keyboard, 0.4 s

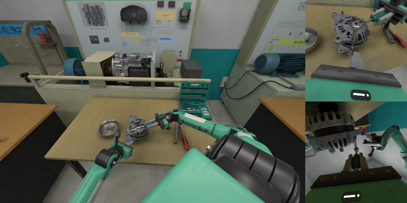R -31 582 498, -92 6 -38, 38 0 -92, 21. L -132 636 404, 35 57 74, 90 0 -43, 0. Camera 734, 0 62 79, 100 0 0

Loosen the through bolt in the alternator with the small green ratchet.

R> d6 f1 s41 e27 x21 L> w1
